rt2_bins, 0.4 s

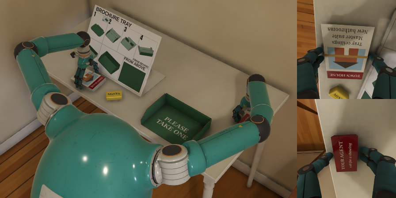R 642 -316 23, 0 0 -100, 17 99 0, 69, tips 0 -43 145, 12 42 146, -12 42 147. L 534 459 20, 0 0 -100, 100 -6 0, 116, tips 0 67 146, 12 -66 147, -12 -66 147. Base. Camera -613 -559 1369, 61 36 -70, 50 -86 0

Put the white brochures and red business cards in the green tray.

0 128 128 127 128 128 128 127 128 131 128 128 124 128 128 125 128 128 128 127 128 128 128 34 128 123 128 128 131 129 128 131 128 128 128 128
